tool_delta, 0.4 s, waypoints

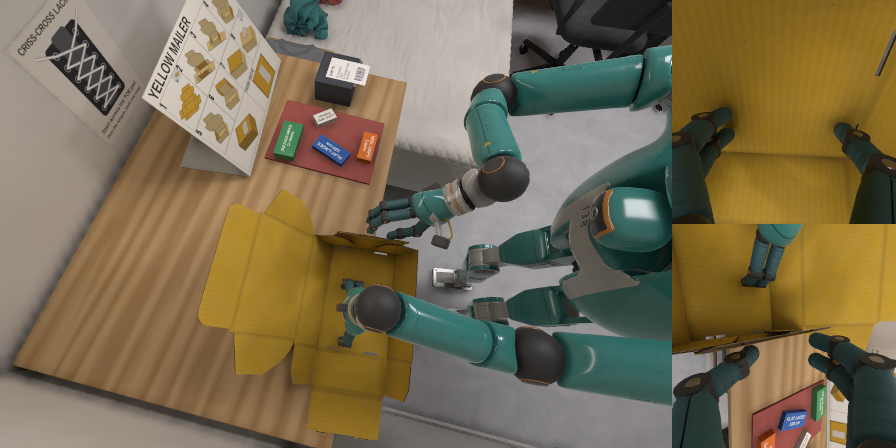R 126 584 204, -67 73 -12, -74 -66 11, 50, tips 0 -34 146, 12 33 146, -12 33 147. L 57 721 49, -14 99 4, -15 1 -99, 103, tips 0 61 146, 12 -59 147, -12 -59 146. Base. Camera 741, 5 94 34, 100 -5 0

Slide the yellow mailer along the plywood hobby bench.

R416504471500500500501t500499499i500500500m500500500 L504501515501501500485t500497500i500503502m500500500 B500500500
